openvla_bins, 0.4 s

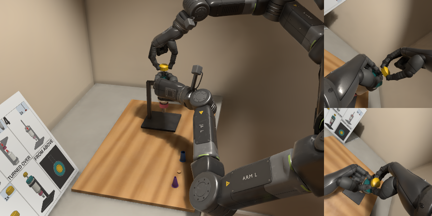R 6 -146 1183, 2 87 49, -100 -3 8, 24, tips 15 26 124, 24 65 126, 7 64 125, -11 43 56, -22 42 51. L 5 -116 1191, -8 -49 87, 100 -5 6, 0, tips 15 -37 124, 17 -53 126, 6 -45 63, -10 -43 56, -22 -41 51. Base. Camera 700, -1 -87 -49

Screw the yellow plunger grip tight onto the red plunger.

129 128 128 128 179 155 24 129 128 128 128 128 128 128 128 128 128 128 128 128 128 128 128 128 128 128 128 128 1 128 128 128 128 128 128 128 128 128 128 128 128 128 128 128 128 128 128
